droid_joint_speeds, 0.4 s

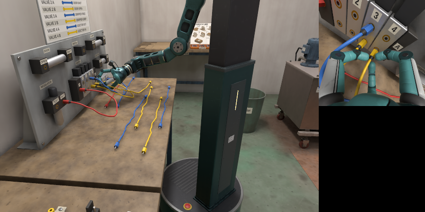R joints -35 10 65 79 -63 9, 402 415 908, 46 79 -41, 85 -53 -6, 18, tips 0 -17 136, 15 9 137, -15 9 137. Torso joints 795. Base. Camera -690 864 1290, 71 -56 -42, -62 -78 -2

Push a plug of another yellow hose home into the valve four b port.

[0.00, 0.00, 0.01, 0.00, 0.00, 0.01, 0.96, 0.000, 0.000, 0.000, 0.000, -0.001, 0.001, 0.000, -0.001, 0.002, 0.000, 0.000, 0.000, 0.000]
